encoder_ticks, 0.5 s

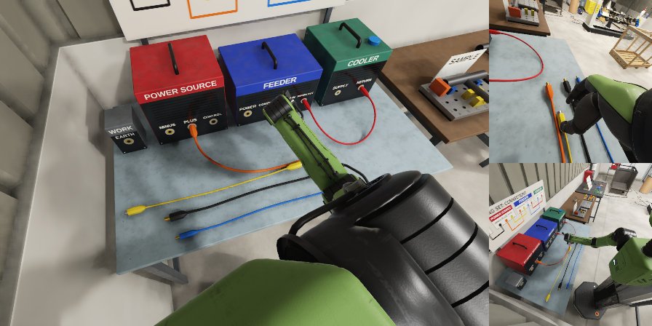R joints 11 30 87 -113 138, 412 -460 140, 24 -12 -96, -79 -60 -12, 39, tips 15 19 125, 24 73 125, 7 74 125, -10 40 66. Torso joints 909. Base. Head -33 58. Camera 109 -37 800, 44 -29 -85, -55 -84 0
2172,2395,3042,760,3619,39,15,19,125,24,73,125,7,74,125,-10,40,66,909,0,0,2048,1672,2708

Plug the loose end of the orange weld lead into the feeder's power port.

2173,2395,3041,761,3618,39,14,20,125,24,73,125,6,74,125,-10,40,66,909,104,-8,1945,1672,2708
